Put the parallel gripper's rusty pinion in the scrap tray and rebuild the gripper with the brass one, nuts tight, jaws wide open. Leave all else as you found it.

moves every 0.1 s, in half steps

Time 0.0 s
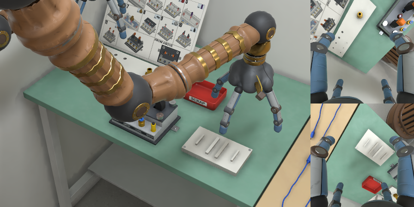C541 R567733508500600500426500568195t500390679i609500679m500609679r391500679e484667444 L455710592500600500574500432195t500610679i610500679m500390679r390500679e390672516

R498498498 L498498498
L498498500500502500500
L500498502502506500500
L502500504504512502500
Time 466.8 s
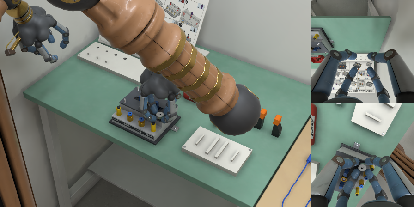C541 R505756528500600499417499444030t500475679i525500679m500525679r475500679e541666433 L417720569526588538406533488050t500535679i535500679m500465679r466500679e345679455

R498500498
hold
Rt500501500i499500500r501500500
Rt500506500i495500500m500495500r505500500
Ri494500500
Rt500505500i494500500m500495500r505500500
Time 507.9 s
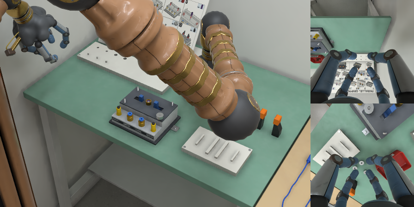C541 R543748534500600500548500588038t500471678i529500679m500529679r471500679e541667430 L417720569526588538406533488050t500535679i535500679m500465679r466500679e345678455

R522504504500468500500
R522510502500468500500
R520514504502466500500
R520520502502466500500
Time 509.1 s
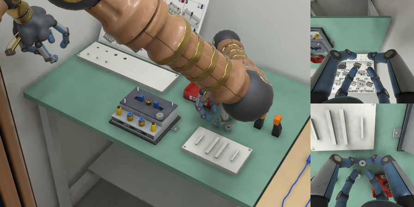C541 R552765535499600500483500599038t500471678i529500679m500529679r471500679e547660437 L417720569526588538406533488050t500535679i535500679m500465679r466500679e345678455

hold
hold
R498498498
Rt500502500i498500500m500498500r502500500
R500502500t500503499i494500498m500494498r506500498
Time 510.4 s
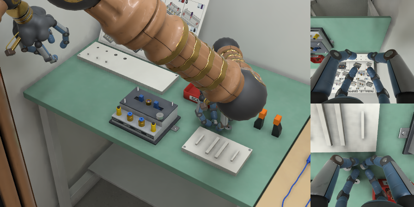C541 R552771536499600500483500598033t500473678i527500679m500527678r474500678e544662440 L417720569526588538406533488050t500535679i535500679m500465679r466500679e345678455

R498500500
hold
Rt500500501r498500501
Rt500502501i498500501m500498501r501500501
Rt500504500i496500500m500496500r504500500
Rt500505500i495500500m500495500r505500500
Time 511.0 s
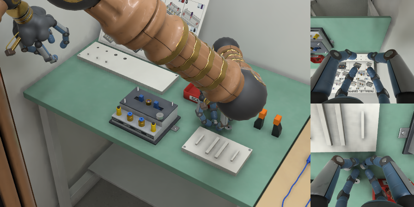C541 R552771536500600500483500598030t500475679i525500679m500525679r475500679e545662440 L417720569526588538406533488050t500535679i535500679m500465679r466500679e345678455

Rt500506500i499500500m500494500r505500500
Rt500505500m500495500r505500500
Rt500502499i497500499m500498499r502500499
Rt500505496i489500495m500492495r508500495
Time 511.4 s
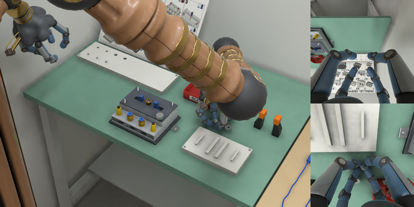C541 R552771536500600500483500598021t500480679i524500679m500521679r480500679e545662440 L417720569526588538406533488050t500535679i535500679m500465679r466500679e345678455

Rt500509494i483500491m500486491r513500492
Rt500510494i484500491m500484491r514500492
Ri487499493m502486492r508500495
R498488500r505501497
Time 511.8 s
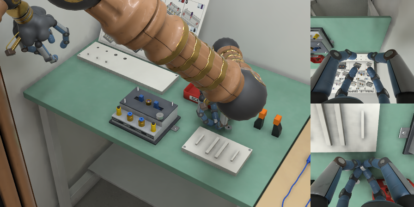C541 R552772536500600500483500598017t500481677i519501677m498518677r489499674e544662440 L417720569526588538406533488050t500535679i535500679m500465679r466500679e345678455

R498476500t500508496i489499495m503489495r502501499
R496460500500496500500t500506497i492499496m504492496r499501500
R490448501500490500500
R481444506500480500500r501500500e524476498
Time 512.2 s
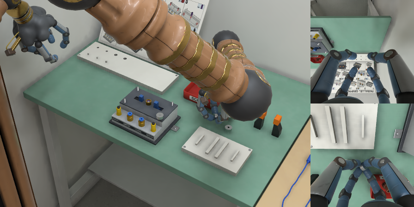C541 R551764536500600500479500598018t500481678i519500678m499519677r487500674e547660437 L417720569526588538406533488050t500535679i535500679m500465679r466500679e345678455

R473446510500472500500t500508496i490499494m503489494r504500498e525472508
R471450511500466500500t500509495i488499493m503488493r506500497
R469454511498466502500t500510495i487500493m503486493r507500496
R467458511498466502500
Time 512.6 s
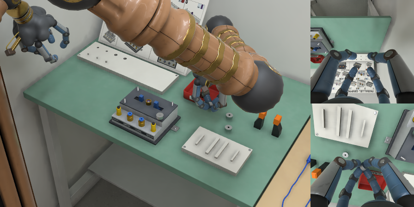C541 R546753538500600500457500590018t500481678i519500677m499518677r489500674e552654438 L417720569526588538406533488050t500535679i535500679m500465679r466500679e345678455

R464466515500466500500m503487493r505500497
R461480514500466500500
R457492514500466502500
R456496516500466502500
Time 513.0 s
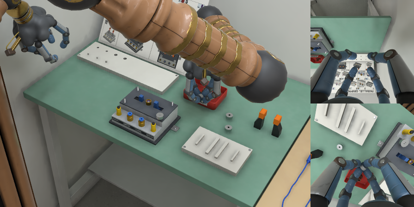C541 R537748542499600500434500576017t500481678i519500678m499518677r489499673e553651442 L417720569526588538406533488050t500535679i535500679m500465679r466500679e345678455

R456498518500466500500e503486534
R456498518500466500500
R456500518500468500500
R456498518500468500500t500510494m504488494r504500498
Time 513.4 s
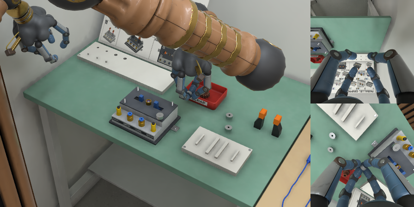C541 R528748546500600499417500556017t500481678i519500677m499518677r489499673e554649450 L417720569526588538406533488050t500535679i535500679m500465679r466500679e345678455

R456498516500466500500
R456498516502466500500
R454498516502466500500
R457498514500466500500
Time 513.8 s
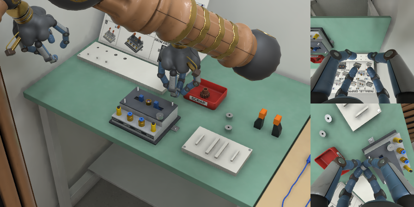C541 R519748550500600500405500533017t500481677i519500677m500519677r490499673e552647456 L417720569526588538406533488050t500535679i535500679m500465679r466500679e345678455

R457500512500466500500
R459500514500466502500e495486538
R458498516500466502500
R456498518500466500500
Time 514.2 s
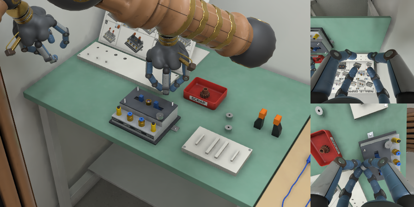C541 R509748553499600499400499507017t500481677i519500677m500519677r490499673e551644464 L417720569526588538406533488050t500535679i535500679m500465679r466500679e345678455

R456498518500466500500
R458496518502468500500
R458496516502468500500
R456498516500466500500
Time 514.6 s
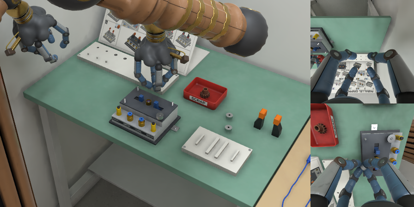C541 R501748557500600500401500484017t500481677i519500677m500519677r490499673e548643472 L417720570526588538406533488050t500535679i535500679m500465679r466500679e345678455

R456498516500466500500
R456496516500466500500
R459496514500466500500
R463500513502470500500e483488535
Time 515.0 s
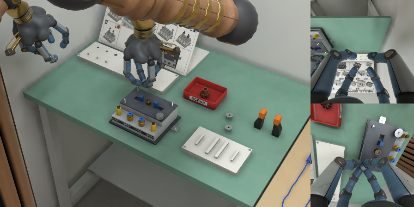C541 R491748562500600499410500456017t500481677i519500677m500519677r490499673e543641480 L417720570526588538406533488050t500535679i535500679m500465679r466500679e345678455

R469506509502476500500
R482514504502486500500
R492518499t500510494i487500492m504487493r503499498
R498512498
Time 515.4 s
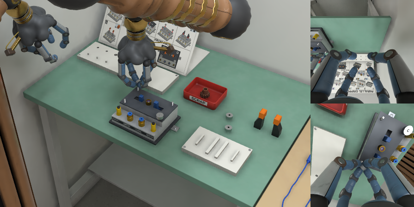C541 R486751563500600500416500446017t500481677i519500677m500519677r490499673e540641484 L417720570526588538406533488050t500535679i535500679m500465679r466500679e345678455

R500502498500500500500
hold
hold
R502490496
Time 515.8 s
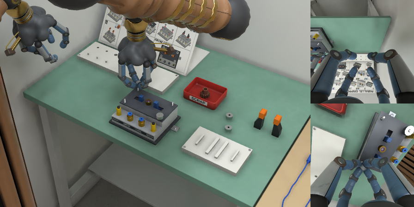C541 R486751563500600499416500445017t500481677i519500677m500518677r490499673e540641484 L417720570526588538406533488050t500535679i535500679m500465679r466500679e345678455

R510482497
R525478492
R540482484
R554488477
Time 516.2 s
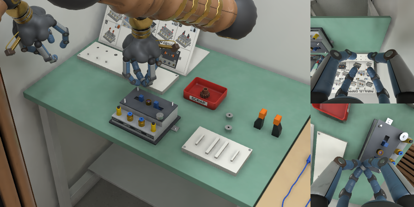C541 R491748562500600500416500446017t500481677i519500677m500518677r490499673e544639481 L417720570527588538406533488050t500535679i535500679m500465679r466500679e345678455

R565496472
R565500470e534488463
R563500470e531486465
R563500470
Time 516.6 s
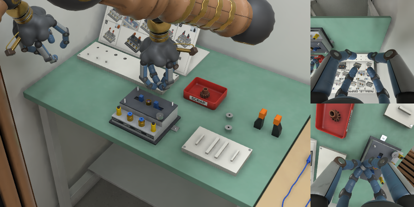C541 R506747556500600500416500446017t500481677i519500677m500518677r490499673e552636472 L417720569526588538406533488050t500535679i535500679m500465679r466500679e345678455

R563500470
R565500472
R565500474
R563502474t500511494i487500493r502500499
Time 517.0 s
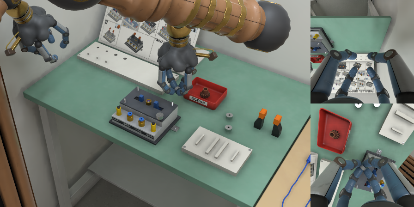C541 R520748550500600500416500446017t500481677i519500677m500518677r490499673e558635463 L417720569527588538406533488050t500535679i535500679m500465679r466500679e345678455

R561504471e519488470
R561502471
R563500472
R565502472
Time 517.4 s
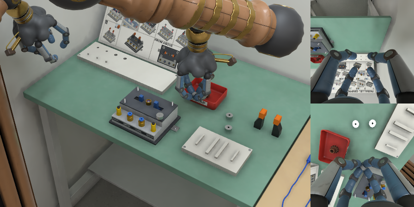C541 R534749544500600500416500445017t500481677i519500677m500519677r489499673e562632455 L417720569526588538406533488050t500535679i535500679m500465679r466500679e345678455

R563506474
R555520475
R546538476
R530552481e490520497
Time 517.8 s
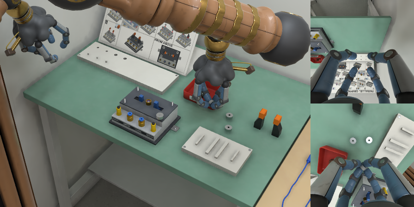C541 R547754539500600500416500445017t500481677i519500677m500519677r489499673e563633449 L417720569526588538406533488050t500535679i535500679m500465679r466500679e345678455

R519560486e486526505
R507558493e481530510
R500550498
R496536500
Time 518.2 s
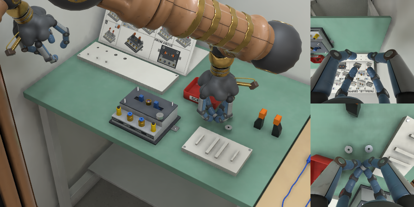C541 R550767537500600499416499446017t500481677i519500677m500519677r489499673e560639450 L417720569526588538406533488050t500535679i535500679m500465679r466500679e345678455

R496522500
R498508498
hold
hold
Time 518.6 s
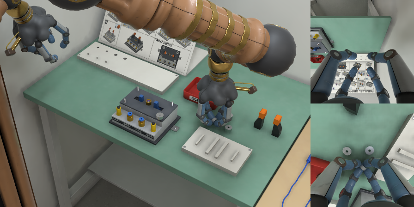C541 R550770537500600500416500446017t500481677i519500677m501519677r489499673e558641451 L417720569526588538406533488050t500535679i535500679m500465679r466500679e345678455

R498498500
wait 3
R498500500
R498502498
hold
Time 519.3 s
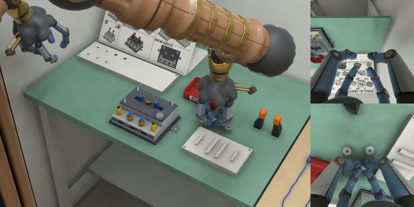C541 R550770537500600500416500446017t500481677i519500677m501519677r489499673e558642451 L417720569526588538406533488050t500535679i535500679m500465679r466500679e345678455

R498500500
R498500500
R498500500
hold
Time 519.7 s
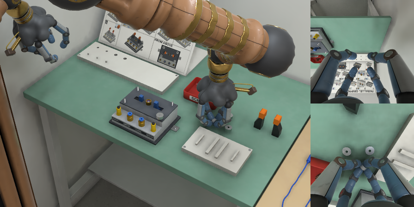C541 R550771537500600500416500446017t500481677i519500677m501519677r489499673e558642451 L417720569526588538406533488050t500535679i535500679m500465679r466500679e345678455

R498500500
R498502500
R498502500
R498502500
R498498500
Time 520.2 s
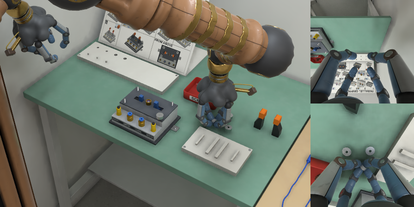C541 R550772537500600500416500446017t500482677i519500677m501519677r489499673e557642452 L417720569526588538406533488050t500535679i535500679m500465679r466500679e345678455

hold
hold
hold
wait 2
Rt500507496i492501496m502492496r502500499
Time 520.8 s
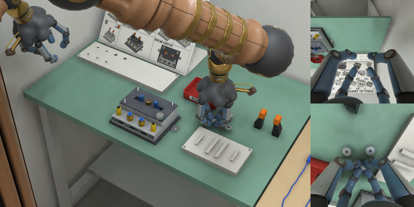C541 R550771537500600500416500446017t500481677i519500677m501519677r489499673e557642451 L417720569526588538406533488050t500535679i535500679m500465679r466500679e345678455

Rt500502499i498500499m500498499r501500500
Rt500499500i501500500m500501500r499500500
Rt500498500i501500500m500501500r498500500
Rt500498500i501500500m500502500r497500500
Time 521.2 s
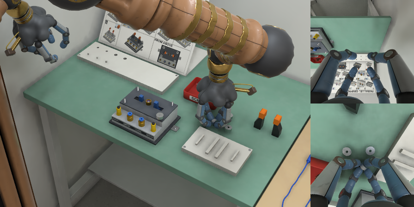C541 R550771537500600500416500446021t500480678i521500678m500520678r489499674e557642451 L417720569526588538406533488050t500535679i535500679m500465679r466500679e345678455

Rt500498499i502500499r497500500
Rt500495500i505500500m500505500r492500502
Rt500495501i506500501m500505501r490500504
Rt500496501m500505501r489500504
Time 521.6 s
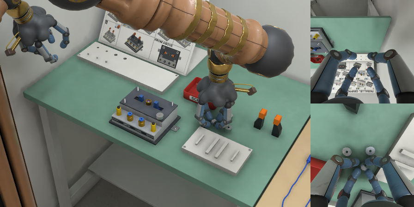C541 R550771537500600500416500446030t500475678i526500678m500525678r480499676e557642451 L417720569526588538406533488050t500535679i535500679m500465679r466500679e345678455

Rt500497501
Rt500497501r495501502
Rm500502501
Rm500502501r498500501
Rt500498502
Rr498500501
R498498500m500502501
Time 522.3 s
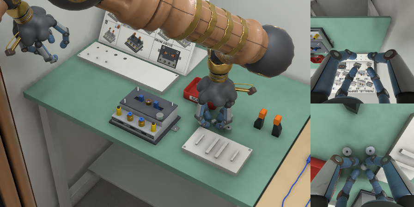C541 R550771537500600500416500446035t500473679i527500678m500527679r473500679e558642451 L417720569526588538406533488050t500535679i535500679m500465679r466500679e345678455

R498494500t500498501m500501500r499500500
R500490500
R500488498
R498490498t500501499m500499500
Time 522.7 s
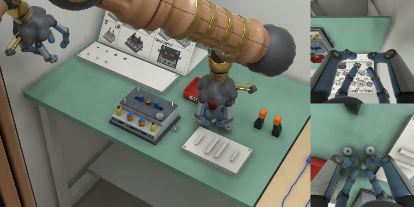C541 R550770537500600500416500446038t500471680i527500678m500528679r472500679e558641451 L417720569526588538406533488050t500535679i535500679m500465679r466500679e345678455

R496492498
hold
hold
R496498502
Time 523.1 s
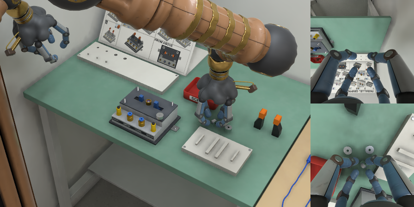C541 R550769537500600500416500446036t500472679i527500678m500527679r472500679e559641451 L417720569526588538406533488050t500535679i535500679m500465679r466500679e345678455

R494496503
R493496505
R493498507
R493498507
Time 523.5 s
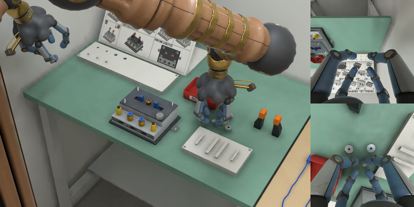C541 R549769538500600500416500446036t500472679i527500678m500527679r472500679e558641452 L417720569526588538406533488050t500535679i535500679m500465679r466500679e345678455

R493498505
R493498505
R491498507
R491496507
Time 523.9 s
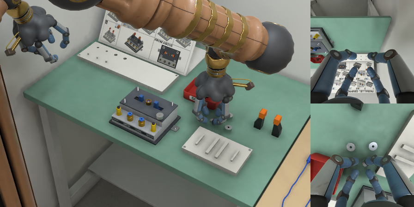C541 R548768540500600500416500446036t500472679i527500678m500527679r472500679e557641453 L417720569526588538406533488050t500535679i535500679m500465679r466500679e345678455

R493496505
R496494504
R498494502
hold
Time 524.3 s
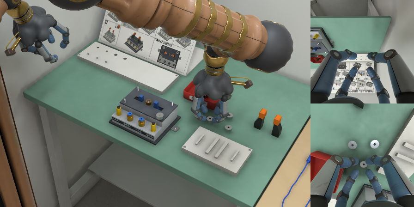C541 R547768541500600500416500446036t500472679i527500678m500527679r472500679e557641454 L417720569526588538406533488050t500535679i535500679m500465679r466500679e345678455

hold
R498498496t500502500i499500501m500498500r502500500
R501500492t500504498i496500498m500495498r505500498
R501504492t500502500i499500500m500499500r502500500
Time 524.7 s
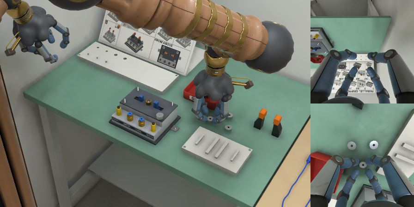C541 R547768540500600500416500446032t500474679i526500679m500526679r474500678e558641453 L417720569526588538406533488050t500535679i535500679m500465679r466500679e345678455

R499506494
R498508496
R498508498
R498506500
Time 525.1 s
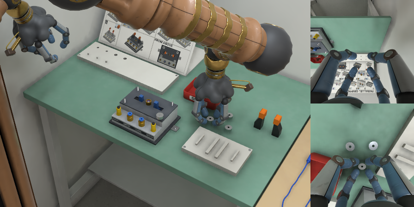C541 R547770540500600500416500445032t500474679i526500679m500526679r474500679e557642453 L417720569526588538406533488050t500535679i535500679m500465679r466500679e345678455

R498504500
hold
hold
hold
R500500498t500505500i496500500m500495500r505500500
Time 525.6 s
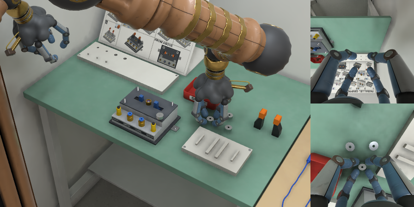C541 R547771540500600500416500446031t500475679i526500679m500526679r474500679e557643453 L417720569526588538406533488050t500535679i535500679m500465679r466500679e345678455

R500502500
R498502500t500505500i495500500m500495500r505500500
Rt500504500i495500500m500495500r505500500
Rt500501500i499500500m500499500r501500500
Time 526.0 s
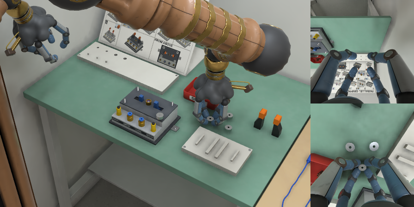C541 R547771540500600500416500446021t500480680i521500679m500521680r480500679e556643454 L417720569526588538406533488050t500535679i535500679m500465679r466500679e345678455

Rt500503498i496500498m500495497r505500497
Rt500506496i492500495m500490494r509500494
Rt500507496i491500495r509500495
hold
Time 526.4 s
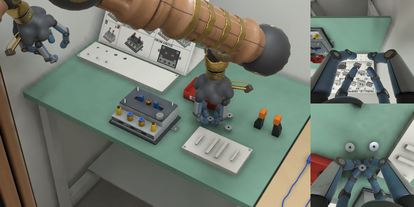C541 R547771540500600500416500446019t500481678i519500678m500520678r481500678e556643454 L417720569526588538406533488050t500535679i535500679m500465679r466500679e345678455

Ri493500496
Rt500507496i491500495m500489494r509500495
R498488498t500509495i489500494m500487493r511500494
R496476498r512500494
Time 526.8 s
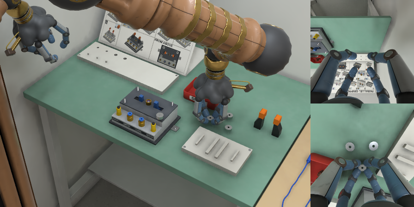C541 R547770540500600500416500446019t500481678i519499677m500519678r481500678e557642453 L417720569526588538406533488050t500535679i535500679m500465679r466500679e345678455

R496462500i489501494
R492450501500498500500e518470500
R479440506
R467438511500496500500
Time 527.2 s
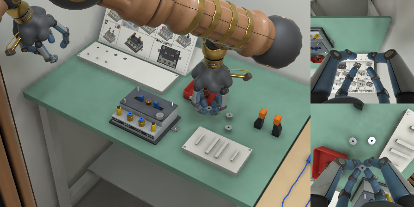C541 R545760540501600500417500445019t500481678i519500677m500519678r482500678e561637452 L417720569526588538406533488050t500535679i535500679m500465679r466500679e345678455

R459438514498494502500
R456440516498494502500
R444460521500494500500
R434480524500494500500
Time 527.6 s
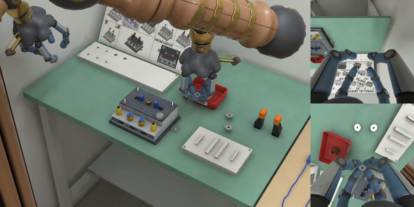C541 R533748545500600500419500441019t500481678i519500677m500519678r482500678e562632455 L417720569526588538406533488050t500535679i535500679m500465679r466500679e345678455

R429492526498494500500e484502545
R431498526500494500500e480504546
R429500528500494500500e476508544
R429498528500494502500e474510544
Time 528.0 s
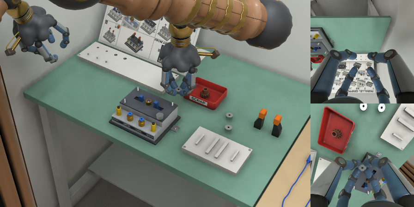C541 R520748550501600500422500438019t500481678i519500677m500519678r482500678e558633464 L417720570526588538406533488050t500535679i535500679m500465679r466500679e345678455

R427498525500492502500
R430496524500492500500
R428496523500494500500t500509495r511499494
R429498526502494500500
